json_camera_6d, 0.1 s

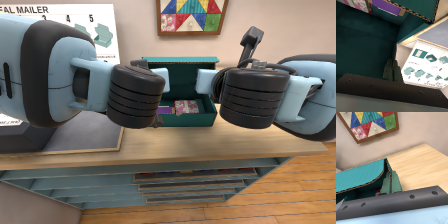R 124 -102 374, 5 -39 92, 100 8 -3, 2. L -64 -103 374, -9 -39 92, -99 12 -5, 2. Base. Head -3 46. Camera 1181, 0 -70 -72
{"right": {"position": [0.124, -0.102, 0.374], "rotation": [0.060, -0.920, -0.388, 0.997, 0.076, -0.025], "gripper": 0.002}, "left": {"position": [-0.064, -0.103, 0.374], "rotation": [0.090, 0.914, 0.395, -0.991, 0.120, -0.052], "gripper": 0.002}, "base": [0.000, 0.000, 0.000], "head": [-0.051, 0.800]}

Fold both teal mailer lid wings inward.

{"right": {"position": [0.123, -0.101, 0.376], "rotation": [0.056, -0.917, -0.395, 0.997, 0.070, -0.021], "gripper": 0.000}, "left": {"position": [-0.063, -0.102, 0.375], "rotation": [0.080, 0.912, 0.402, -0.993, 0.110, -0.052], "gripper": 0.000}, "base": [0.000, 0.000, 0.000], "head": [-0.050, 0.800]}
